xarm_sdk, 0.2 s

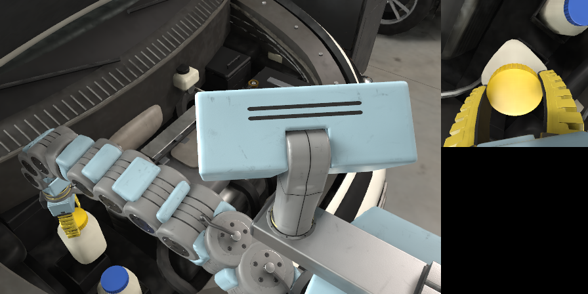R 814 -13 237, 0 -1 -100, -76 65 -1, 65. Base. Camera 142 223 1135, 41 -55 -73, -81 -58 -2
arm.set_servo_cartesian([814.5, -13.0, 237.0, -179.6, -0.2, -130.4])
arm.set_gripper_position(603)
base.move(0.0, 0.0, 0.0)

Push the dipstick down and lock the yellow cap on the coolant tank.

arm.set_servo_cartesian([811.5, -31.7, 239.0, -180.2, 0.2, -129.9])
arm.set_gripper_position(509)
base.move(0.0, -0.1, 0.0)
